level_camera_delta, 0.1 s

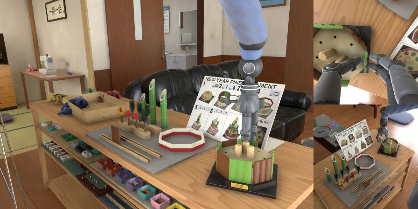R 315 375 880, 2 100 1, 44 -1 90, 19, tips 0 -23 177, 15 18 178, -15 18 178. Camera 476, -1 25 97, 100 4 0

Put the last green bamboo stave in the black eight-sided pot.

R493470504500496500504t500498501i500502500m500502500
